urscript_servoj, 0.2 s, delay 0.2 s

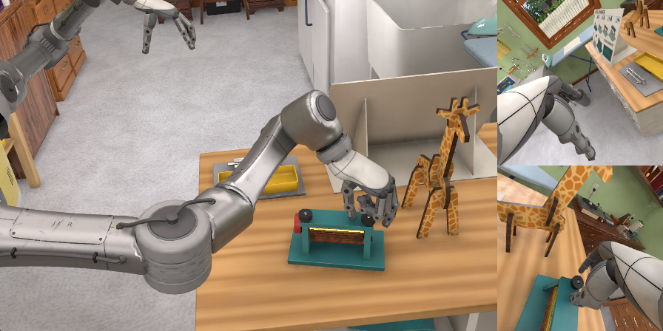R joints 77 35 -66 76 46 -93 91, 817 -169 110, 1 1 -100, 79 -62 0, 29, tips 14 20 134, 17 82 136, 7 47 80, -11 43 71. L joints 15 82 22 130 82 -96 40, 490 463 266, 0 0 -100, -100 0 0, 104, tips 9 10 133, 25 -112 135, 6 -113 135, -11 -113 131. Torso joints 644. Camera 510 -903 758, 10 83 -55, 98 -17 -8
servoj([1.3515, 0.6047, -1.1486, 1.3207, 0.7986, -1.6234, 1.5956]) # right
rq_move(184) # right
set_thumb([0.014, 0.020, 0.134]) # right
set_index([0.017, 0.082, 0.136]) # right
set_middle([0.007, 0.047, 0.080]) # right
set_ring([-0.011, 0.043, 0.071]) # right
servoj([0.2594, 1.4237, 0.3886, 2.2660, 1.4270, -1.6693, 0.6983]) # left
rq_move(0) # left
set_thumb([0.009, 0.010, 0.133]) # left
set_index([0.025, -0.112, 0.135]) # left
set_middle([0.006, -0.113, 0.135]) # left
set_ring([-0.011, -0.113, 0.131]) # left
set_torso([0.644])

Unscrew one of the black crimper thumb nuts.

servoj([1.3417, 0.6249, -1.1435, 1.3501, 0.7961, -1.5875, 1.5511]) # right
rq_move(179) # right
set_thumb([0.014, 0.018, 0.134]) # right
set_index([0.017, 0.084, 0.136]) # right
set_ring([-0.011, 0.044, 0.071]) # right
servoj([0.2602, 1.4244, 0.3884, 2.2651, 1.4278, -1.6695, 0.6980]) # left
